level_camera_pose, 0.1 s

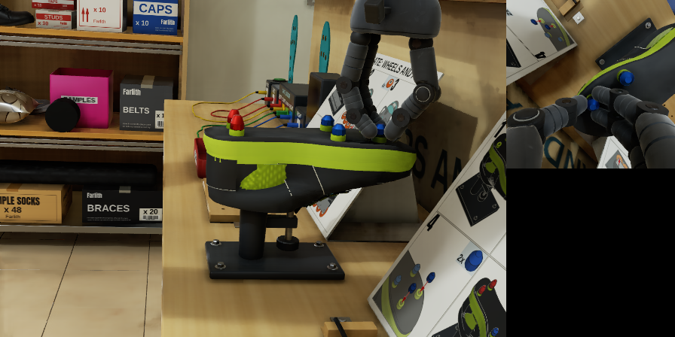R 177 150 826, 0 100 1, -82 0 57, 4, tips 0 -15 177, 15 11 178, -15 12 178. Base. Camera 359, 2 26 97, 100 -7 0
R544537456500600501418500557004t500500500i500500500m500500500 B500500500

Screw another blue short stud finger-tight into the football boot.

R544538456500600500448500585000t500508497i500496499m500496499
